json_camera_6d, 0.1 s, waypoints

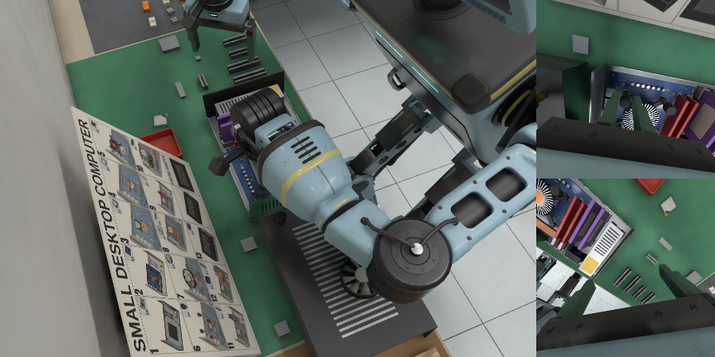R -92 -266 959, 2 52 86, -96 -21 16, 110. L -10 9 910, 2 51 86, -34 -80 49, 23. Base. Camera 1641, -2 -51 -86
{"right": {"position": [-0.092, -0.266, 0.959], "rotation": [-0.263, 0.830, -0.492, -0.965, -0.213, 0.155], "gripper": 0.110}, "left": {"position": [-0.010, 0.009, 0.910], "rotation": [-0.939, 0.304, -0.159, -0.342, -0.802, 0.490], "gripper": 0.023}, "base": [0.000, 0.000, 0.000]}

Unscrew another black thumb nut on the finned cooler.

{"right": {"position": [-0.093, -0.266, 0.960], "rotation": [-0.255, 0.831, -0.494, -0.967, -0.206, 0.151], "gripper": 0.110}, "left": {"position": [-0.010, 0.008, 0.909], "rotation": [-0.986, -0.130, 0.102, 0.165, -0.848, 0.504], "gripper": 0.023}, "base": [0.000, 0.000, 0.000]}
